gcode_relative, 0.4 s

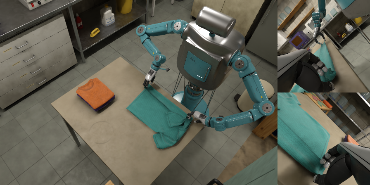R 391 -215 32, 4 0 -100, 100 0 4, 32, tips 15 23 125, 21 71 125, 4 70 125. L 398 203 32, 3 -32 -95, -8 94 -32, 31, tips 15 -23 125, 21 -69 126, 4 -69 125. Base. Camera 1204 417 1381, -43 -39 -82, -70 72 2

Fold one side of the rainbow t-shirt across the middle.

T1 G91 G1 X-5.0 Y-0.3 Z2.7 A-0.1 B3.9 C-0.1 S34.5
T1 M100 (thumb) 0.2 2.1 0.1
T1 M100 (index) 0.1 -1.3 0.0
T1 M100 (middle) 0.1 -1.2 -0.3
T2 G91 G1 X0.9 Y4.1 Z3.1 A5.3 B0.1 C0.1 S34.9
T2 M100 (thumb) 0.0 -1.0 -0.2
T2 M100 (index) 0.0 1.1 0.3
T2 M100 (middle) 0.3 1.0 1.1
